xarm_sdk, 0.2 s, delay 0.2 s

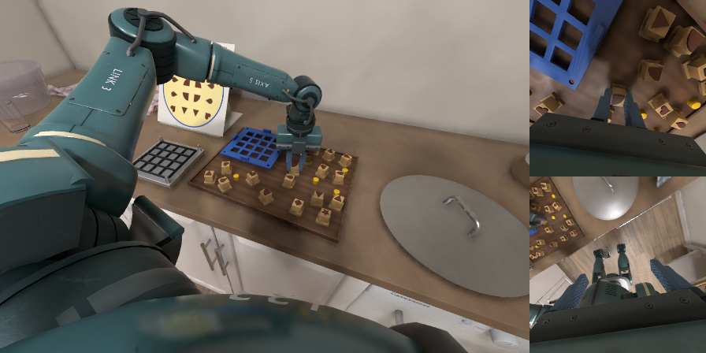R 323 -140 1361, 0 0 -100, 0 -100 0, 110. L 507 249 949, 0 0 -100, 53 -85 0, 22. Base. Head 37 44. Camera 95 49 1346, 57 43 -70, 60 -80 0
right.set_servo_cartesian([323.4, -139.7, 1361.1, -180.0, 0.0, 0.1])
right.set_gripper_position(850)
left.set_servo_cartesian([507.3, 249.3, 948.8, 179.8, -0.1, 32.1])
left.set_gripper_position(173)
base.move(0.0, 0.0, 0.0)
head.move(36.7, 44.3)

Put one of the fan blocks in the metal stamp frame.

left.set_servo_cartesian([507.1, 250.5, 969.7, 179.8, -0.1, 32.4])
left.set_gripper_position(97)
